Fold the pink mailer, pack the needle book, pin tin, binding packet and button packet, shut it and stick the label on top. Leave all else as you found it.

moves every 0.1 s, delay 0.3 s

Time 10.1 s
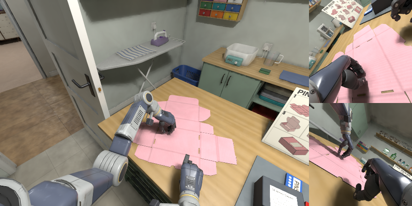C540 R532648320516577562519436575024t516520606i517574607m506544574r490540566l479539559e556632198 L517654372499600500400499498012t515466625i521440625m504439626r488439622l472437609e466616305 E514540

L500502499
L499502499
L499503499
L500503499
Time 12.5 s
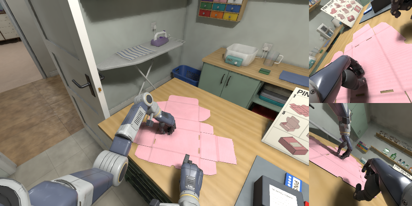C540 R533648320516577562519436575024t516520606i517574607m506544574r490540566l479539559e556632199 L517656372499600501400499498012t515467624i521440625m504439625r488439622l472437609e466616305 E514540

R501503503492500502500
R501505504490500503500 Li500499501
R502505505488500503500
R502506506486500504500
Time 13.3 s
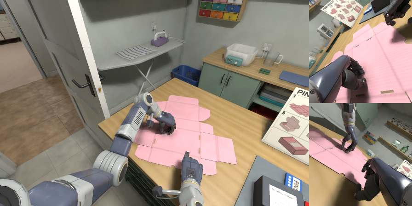C540 R533653323509593536523462590024t516520606i517574607m506544574r490540566l479539559e556636211 L517656372500600501400500498012t515468624i521441625m504440626r488439622l472437609e466616305 E514540

R502506506487500504500
R502506506487500503500
R502506505489500503500 Li499499501
R501504504492500502500 Lm499500499
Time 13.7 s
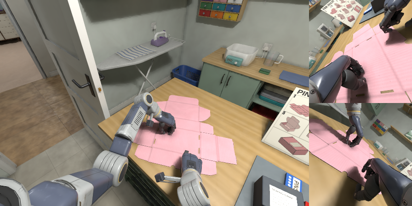C540 R534656325504599516525483595024t516520606i517574607m506544574r490540566l479539559e557638223 L517656372500600501400500498013t515467624i522439625m504440626r488439622l472437609e466616305 E514540

R501502502496500501500
Lt500499500
hold
R500500500500500500500 L499506499m501500501
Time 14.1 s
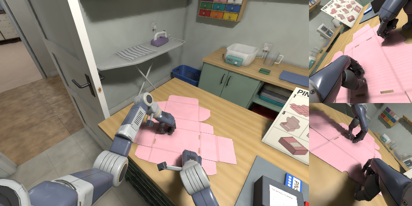C540 R534658326502600506525493597024t516520606i517574607m506544574r490540566l479539559e558638231 L517656372500600500400500498013t515468624i521440626m504440625r488439622l472437609e466616305 E514540

Li500498500
L499507499t500498500
hold
R500501500 L499506498
R500502500 Lt500499500
R500502499
R500502499
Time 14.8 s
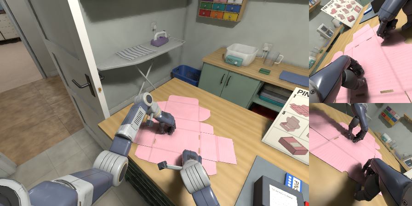C540 R534658326501600506525494597024t516520606i517574607m506544574r490540566l479539559e558638231 L517656372500600500400500498012t515466624i521438625m504440626r488439622l472437609e466616305 E514540

Li500500501
R500502500 Li500501500
hold
R500502499 Lt500500499
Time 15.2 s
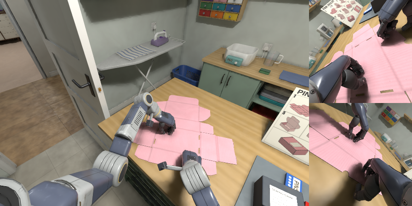C540 R534659326501600506525494597024t516520606i517574607m506544574r490540566l479539559e558638231 L517656372500600500400500498012t515466624i521439625m504440626r488439622l472437609e466616305 E514540

hold
R500501499
R500501500 Lt500499500
R500502500 L499506498
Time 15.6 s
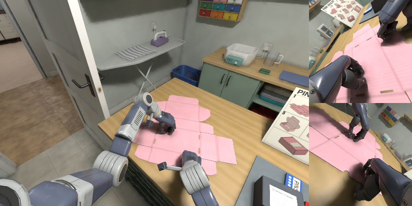C540 R534660326501600506525494597024t516520606i517574607m506544574r490540566l479539559e558638230 L517656372500600500400500498013t515467624i521439625m504440626r488439622l472437609e466616305 E514540

L499507498m499499500
R500502499
Lm500499500
R500500500 Lt500499501
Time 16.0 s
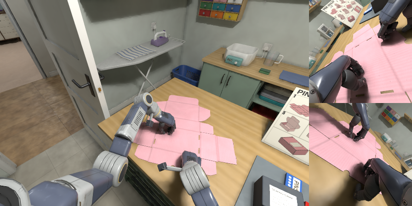C540 R534660326501600506525494597024t516520606i517574607m506544574r490540566l479539559e558638230 L517656372500600501400500498013t515467624i521439625m504440625r488439622l472437609e466616305 E514540

hold
hold
hold
hold
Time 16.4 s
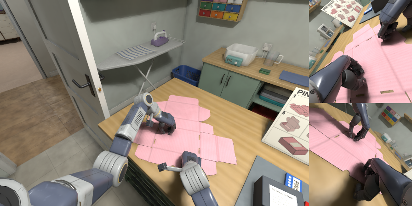C540 R534660326501600506525494597024t516520606i517574607m506544574r490540566l479539559e558638230 L517656372500600501400500498013t515467624i521439625m504439625r488439622l472437609e466616305 E514540

hold
Ri500500501
Lt500501500
R500500501501500499500 L500507498
R500500502502500499500
R500500501502500499500 Lt500501500
R501500501502500499500
R501500502503500500500
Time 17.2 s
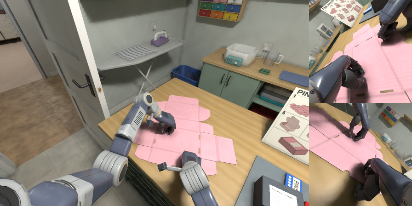C540 R534660327502600508525492597024t516520606i517574608m506544574r490540566l479539559e558638230 L517656372499600501400499498012t515466625i521440625m504439625r488439622l472437609e466616305 E514540

R501500502i500500499 Lt500501500
hold
R501500501
R500500502
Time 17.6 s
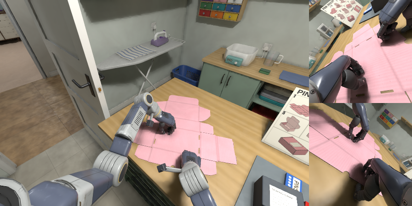C540 R534660327503599511525489596024t516520606i517574608m506544574r490540566l479539559e558638229 L517656372499600501400499498012t515467624i521440625m504439625r488439622l472437609e466616305 E514540

hold
R500501501
L499506498
R501501501
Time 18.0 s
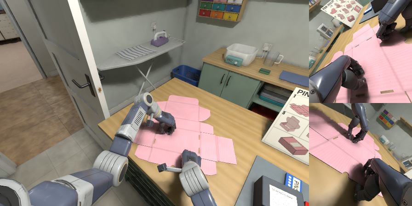C540 R534660328503599511525489596024t516520606i517574607m506544574r490540566l479539559e558638229 L517656372499600501400500498013t515467624i521440625m504439625r488439622l472437609e466616305 E514540

L499507498i501499501
R501501501
hold
R500500500 L499507498i500498500
hold
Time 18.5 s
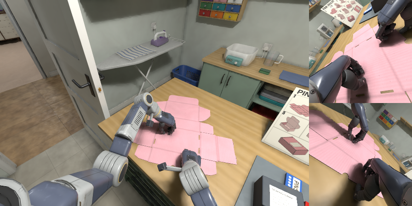C540 R535660329503599511525489596024t516519606i517574607m506544574r490540566l479539559e558638230 L517656372500600501400500498013t515467624i521440625m504439625r488439622l472437609e466616305 E514540

Rt500500501
Li500498501
hold
Lt499500501
Rt501500500
R500501500
hold
R500501501t501500500 Lt499501500i500498500
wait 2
Lt499502500
hold
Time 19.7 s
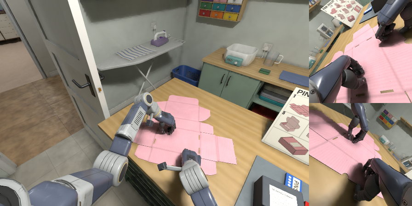C540 R535660329503599511525489596025t517519606i517574607m506544574r490540566l479539559e558638230 L517656373499600501400499498013t515467624i521440625m504439625r488439622l472437609e466616305 E514540

Rt502501499
hold
hold
R500501501t503501500
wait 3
R500500502
Li500498501
R500500503
hold
R500500503
R500500503 Li500497501
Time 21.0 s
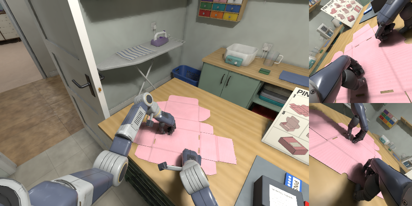C540 R535660329503599511525489596025t518519606i517574607m506544574r490540566l479539559e558638231 L517656373500600501400500498013t515467624i521440625m504439625r488439622l472437609e466616305 E514540

R500500503 Lt500501501
R500500503501500499500
Rt501502499
R500499502 Lt501501500
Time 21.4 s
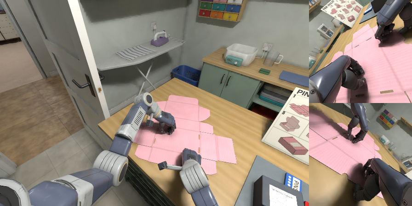C540 R535660330503599511525489596025t518519607i517574607m506544574r490540566l479539559e558638231 L517656373500600501400500498013t514467624i521440625m504439625r488439622l472437609e466616305 E514540

hold
hold
Rt501503499
Li501497501
hold
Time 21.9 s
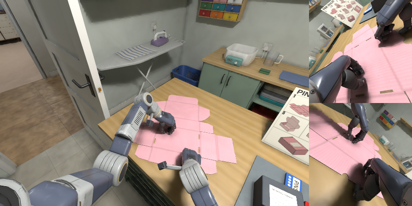C540 R535660330503599511524489596025t519519606i517574607m506544574r490540566l479539559e558638231 L517656373500600501400500498013t515467624i521440626m504439625r488439622l472437609e466616305 E514540

Rt500503499 Lt502501501
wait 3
Lt501502500i500498500
hold
R500498503t500503499
R501497503
R501496502
R500495502
R500495502
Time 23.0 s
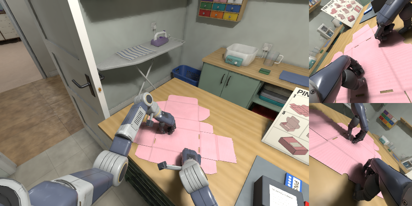C540 R535660330503599511524489596025t518519606i517574607m506544574r490540566l479539559e558638231 L517656373500600501400500498013t515467624i521439625m504439625r488439622l472437609e466616305 E514540

R500495501 Lt502502501
R500495501
R500495501
R500496501t499502499
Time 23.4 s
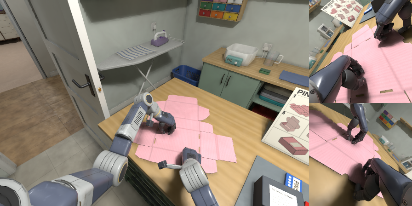C540 R535659330504599511524489596024t518519606i517574607m506544574r490540566l479539559e558638232 L517656373500600501400500498013t515467624i521439625m504439625r488439622l472437609e466616305 E514540

Rt498499501 Li500499501
R500499500t498498501
hold
Li500499500
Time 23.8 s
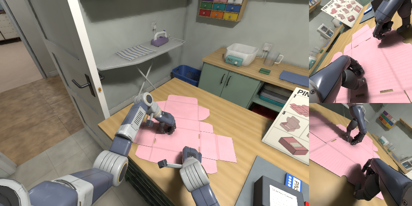C540 R535657330503599511524488596022t518522605i517574607m506544574r490540566l479539559e558638232 L517656372500600501400500498013t515467624i521439625m504439625r488439622l472437609e466616305 E514540

hold
hold
R502493499500498500500t500498500i500502500 L498504497499500500500t503502500
R504485499500496501500t499496500i499504500 L498501496
R506478499500494501500t499494503i499506503 L497497495
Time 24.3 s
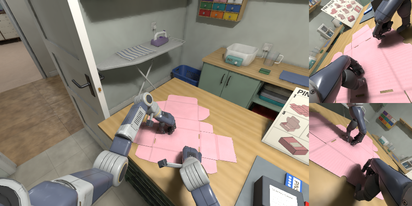C540 R535657330503599511524488596024t516520606i517574607m506544574r490540566l479539559e558638232 L517656372500600501400500498013t515467624i521439625m504439625r488439622l472437609e466616305 E514540

R509474498500492500500t499496502i499504502 L497492494501499499500
R514479501500489500500t499494506i499505506 L497490493502499498500t499499500i500501500
R517487504500486500500i500504506 L496492492502499497500t498498500
R520493506500485500500t500495508i500503507 L495495492503499497500
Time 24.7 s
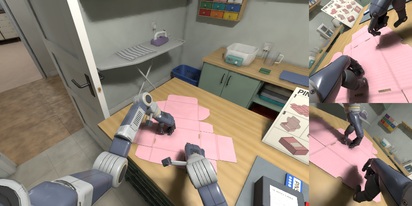C540 R538648330502599511516488598032t515515608i516579609m506544574r490540566l479539559e559638233 L516654370500600501400500498015t517469624i521439626m504439625r488439622l472437609e465617303 E514540

R521495507501485500500t500497504i500503505 L494497491504499496500
R521496507501484500500t500495508i500503507 L494498490504499496500t499500500
R521496506500484500500t500497504i500503504 L494498490504499496500
R522496507500484500500t500495507i500503506 L494498490504499495500
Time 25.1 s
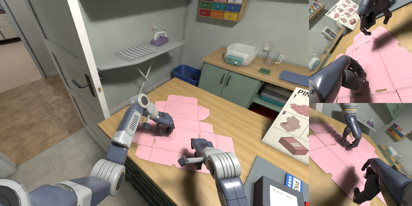C540 R546644333499599512494488599040t515509616i515584617m506544574r490540566l479539559e560637235 L514652367505600505400506496013t516467624i521439626m504439625r488439622l472437609e463622298 E514540

R521497507500484501500t500498504i500503504 L494499490504498495500
R521496507501484501500t500496503i500506503 L494499490505498495500
R521495507501484500500t502498501i500503501 L494499490505499496500
R522496507500484500500t502493500i500506500 L493499489504499496500
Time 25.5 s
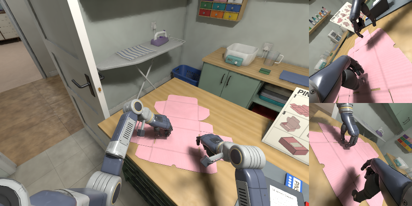C540 R556643336496599511469488594048t515503623i515590624m506544574r490540566l479539559e564636241 L512652364512599512401513495013t515467624i521440626m504439625r488439622l472437609e460628290 E514540

R522496507500484500500t500497500i500502500 L493499489504499495500
R522496507501484500500t498493500i500506500 L494500490504499495500
R521496506501484500500t498497500i500503500 L494500491504498496500
R521496506500484500500t499493500i500506500 L494501491504499497500
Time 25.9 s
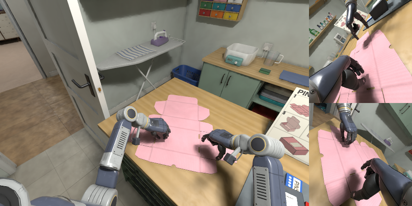C540 R565641340493599510447487584056t517499624i515595625m506544574r490540566l479539559e571633250 L509651360519596519402520494013t515467624i521440626m504439625r488439622l472437609e458632282 E514540

R521495507500484500500t500496500 L494504491503499497500
R520495507500485500500t500494499i500505499 L495506492502499497500
R518496506500486500500t500498500i500502500 L496507494
R514497505500489500500t500497499i500503499 L497507496501500499500
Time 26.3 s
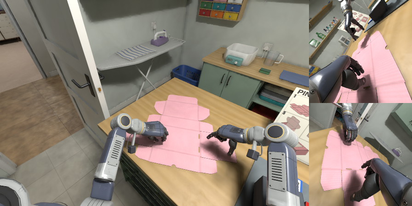C540 R576639344490599509426486565067t515491624i515602625m506544574r490540566l479539559e580626259 L507652356524594525404527493013t515467624i521440626m504439625r488439622l472437609e456635274 E514540

R510497503501492500500 L498506496
R505498501
R501499499500499500500t501499500
R499500499
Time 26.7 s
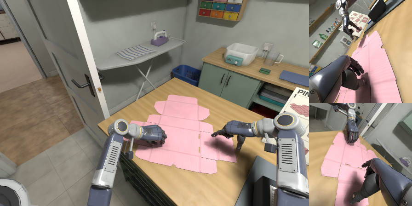C540 R582638346488599507417486554071t514489623i515605624m506544574r490540566l479539559e586620265 L506655354525593527404528493012t515467624i521440626m504439625r488439622l472437609e456636271 E514540

hold
Lt502501500
hold
hold
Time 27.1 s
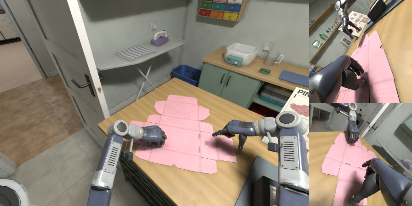C540 R582638346488599507416486553072t515488623i515606624m506544574r490540566l479539559e586619266 L506655354525593527404528493012t514466624i521440626m504439625r488439622l472437609e456636271 E514540

R498499499 Lt502502501
hold
Lt503502501
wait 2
Rt505503501i501502499m500500501
Rt533524502i503508497m499499515r500500505l500500501
Rt556555489i507524487m498529545r498509535l500500514
Rt553581469i509530480m498581544r494552554l492521540 Lt503503501
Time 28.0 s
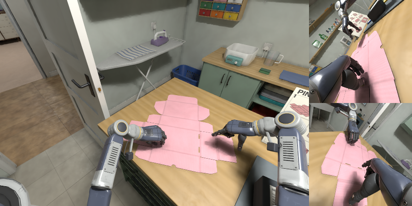C540 R582638346488599507416486553072t515488623i515606624m506544574r490540566l479539559e586619266 L506655354525593527404528493012t514466624i521440626m504439625r488439622l472437609e456636271 E514540

Rt517589453i509527478m499602515r492596531l482563538
Rt486567460i505515486m500579487r493595497l481577515
Ri503508492r498558477l485561489
Rt487513492m500511491l497529483 Lt504503501
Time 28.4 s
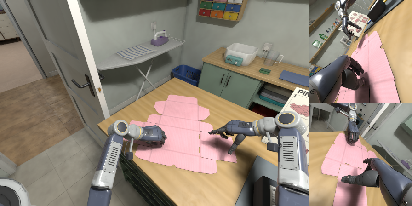C540 R582638346488599507416486553044t580566597i524636605m504614625r484586622l473558600e586619266 L506655354525593527404528493012t515467624i521440626m504439625r488439622l472437609e456636271 E514540

Rt494505497m500506493r501505495
Ri500501499l501505495
Rt497501500i500500499m500503497
Rt498500501 L498501497t503503500
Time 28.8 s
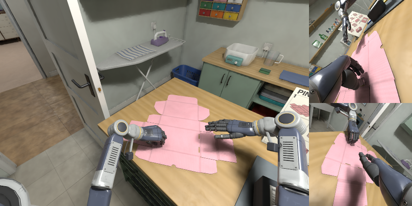C540 R582638346488599507416486553030t559602575i527644597m504650606r482644599l459620589e586619266 L506655354525593527404528493012t515467625i521440626m504439625r488439622l472437609e456636271 E514540

Rt499500500 L496501495
L493501493
L491501490
L489501489
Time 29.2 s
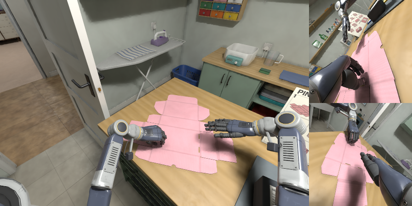C540 R582638346488599507416486553030t555604575i527643597m504654602r482645598l460623585e586619266 L506655354525593527404528494012t516466624i521440626m504439625r488439622l472437609e455636270 E514540

Ri500500501 L488501488t501503501
L488501487t501504501
L488501487t500504501
Ri500499500 L488501487
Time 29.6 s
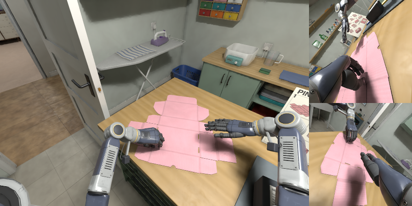C540 R582638346488599507416486553030t555604574i527644596m504653602r482645598l460623585e586619266 L501655349525593527404528493012t516467624i521440626m504439625r488439622l472437609e454637265 E514540

L488501487
L488501488t501504502
L488501488
L488501487
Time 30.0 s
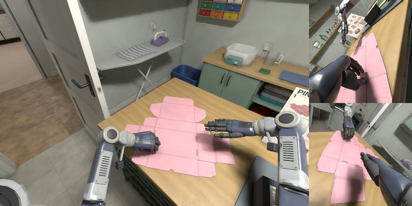C540 R582638346488599507416486553029t555604574i527643598m504653602r482645598l460623585e586619266 L497655344525593527404528493012t515466624i521440626m504439625r488439622l472437609e454638260 E514540

L487501487t503505501
L487501487t503506501
L488501487
L489501488
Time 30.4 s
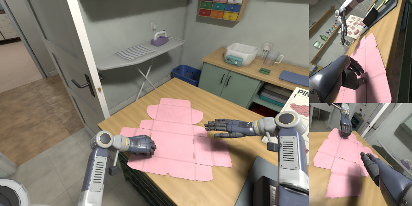C540 R582638346488599507416486553030t555604574i527643597m504653602r482645598l460623585e586619266 L491655339525593527404528494011t514465625i521440626m504439625r488439622l472437609e453638255 E514540

L489501488t503506501
L490501490
L492501492
L494501495
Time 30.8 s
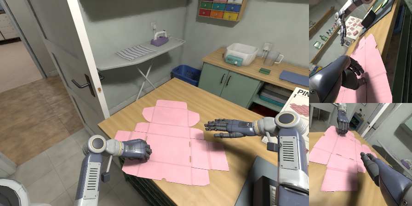C540 R582638346488599507416486553030t555604574i527643597m504653602r482645598l460623585e586619266 L487655334525593527404528494012t515467624i521440626m504439625r488439622l472437609e453638251 E514540

L497501497
hold
hold
L499498499t502508501i500497500m500497500r500497500l500497500
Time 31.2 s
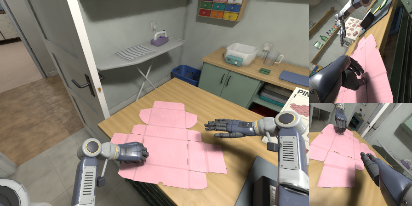C540 R582638346488599507416486553030t555604574i527643597m504653602r482645598l460623585e586619266 L485655332525593527404528493013t515467624i521440626m504439625r488439622l472437609e453638249 E514540

L501494500t502511501i500495500m500496500r500495500l500496500
L505491502t501518500i500489500m500489500r500490500l501491500
L509490503501500500500t499505500i500496500m500497500r500496500l500497500
R500500499 L514491504t498505499i500491500m500491500r500491500l500490500
L518493505t498497499i500496500m500496500r500496500l500495500
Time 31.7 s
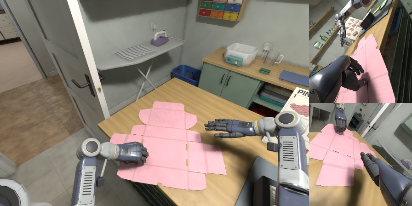C540 R582638346488599507416486553030t555604574i527643597m504653602r482645598l460623585e586619266 L486653332525593526404528493028t517478625i521434626m504434625r488434622l472432610e454638250 E514540

L519494505t499507500i500488500m500488500r500488500l500487500
L519496505t500501500i500497500m500497500r500497500l500497499
L516498505t500509500i500491500m500491500r500490500l500491499
L513499504t500502500i500498500m500498500r500498500l500497500
